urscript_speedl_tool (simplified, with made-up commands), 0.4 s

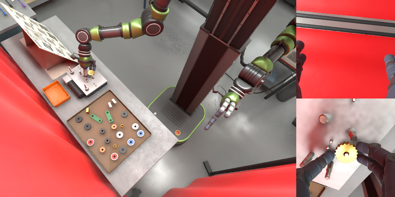R -278 944 615, 2 100 1, 19 -1 98, 36, tips 0 -27 145, 12 25 147, -12 26 147. L 295 641 224, -66 -7 -74, -5 100 -5, 126, tips 0 75 145, 12 -74 147, -12 -74 147. Base. Camera 1857, 6 90 43, 100 -7 0

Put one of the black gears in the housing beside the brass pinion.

right: speedl(in_tool([-0.001, 0.001, -0.033, 0.00, 0.00, 0.00]), a=5)
right: rq_move(178)
right: set_thumb([0.000, 0.000, 0.000])
right: set_index([0.000, 0.000, 0.000])
right: set_middle([0.000, 0.000, 0.000])
left: speedl(in_tool([0.000, 0.000, 0.000, 0.00, 0.00, 0.00]), a=5)
left: rq_move(0)
left: set_thumb([0.000, 0.000, 0.000])
left: set_index([0.000, 0.000, 0.000])
left: set_middle([0.000, 0.000, 0.000])
set_base([0.000, 0.000, 0.000])
